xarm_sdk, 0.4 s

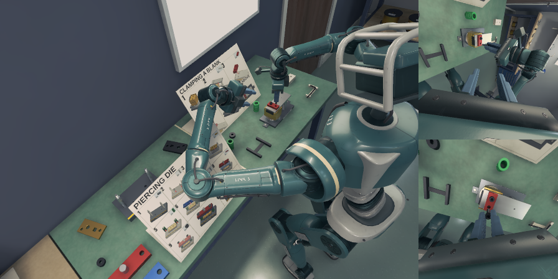R 459 -59 968, -1 -1 -100, 72 -70 0, 12. L 421 128 1107, 1 -82 -57, 0 -57 82, 41. Base. Camera -170 618 1814, 57 -28 -77, -56 -82 -12
right.set_servo_cartesian([458.8, -58.6, 967.6, -179.8, 0.6, 45.9])
right.set_gripper_position(93)
left.set_servo_cartesian([421.4, 128.1, 1107.1, 124.9, -0.1, 0.5])
left.set_gripper_position(313)
base.move(0.0, 0.0, 0.0)

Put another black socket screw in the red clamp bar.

right.set_servo_cartesian([459.3, -59.1, 959.4, -179.8, 0.6, 46.4])
right.set_gripper_position(0)
left.set_servo_cartesian([421.4, 128.2, 1107.1, 124.9, -0.1, 0.5])
base.move(0.0, 0.2, 0.0)
